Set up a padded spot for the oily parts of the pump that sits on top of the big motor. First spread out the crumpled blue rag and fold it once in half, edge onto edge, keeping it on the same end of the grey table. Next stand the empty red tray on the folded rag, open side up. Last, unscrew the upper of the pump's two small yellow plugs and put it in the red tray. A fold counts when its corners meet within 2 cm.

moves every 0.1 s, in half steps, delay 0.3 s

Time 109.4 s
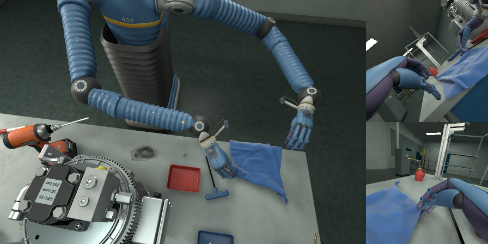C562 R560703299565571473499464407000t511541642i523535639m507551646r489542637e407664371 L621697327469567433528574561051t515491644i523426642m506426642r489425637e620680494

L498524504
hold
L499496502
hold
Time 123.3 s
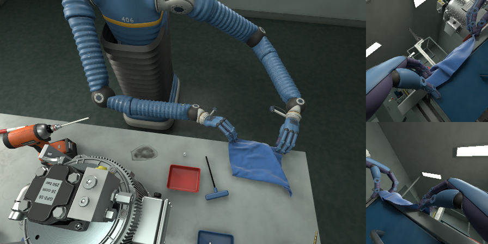C562 R566708337567527431519404480000t513537644i520547643m506547644r490542637e403711395 L617715327466562429527579556051t515491644i523426642m506425642r489425637e612695494

L498498499i500502500
L498492499
L498486499m500504500
L499486502
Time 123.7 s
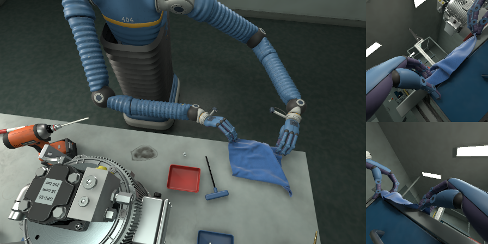C562 R566708337567527431519404480000t513537644i520547643m506547644r490542637e403711395 L617715326466562429527579555051t515491644i523426642m506425642r489425637e612696492

Li500499501
Lm500498500
L497494501i500499500m500497500
hold
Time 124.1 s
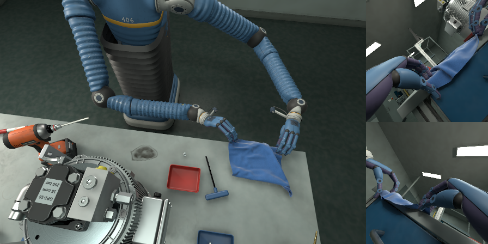C562 R566708337567527431519404480000t513537644i520547643m506547644r490542637e403711395 L617713326466562429527579556048t515491644i523428642m506429642r489425637e612695492

hold
hold
L501492507
L502488514
L503492521
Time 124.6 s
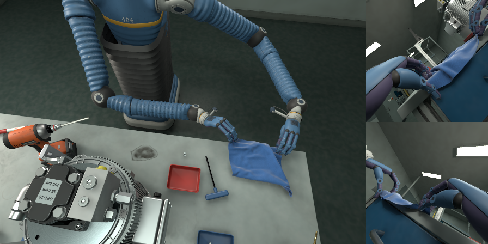C562 R566708337567527431519404480000t513537644i520547643m506547644r490542637e403711395 L617713326466562429527578556050t515491644i523427642m506426642r489425637e613694492

L501498522
L500504515
L499508506
L499508502
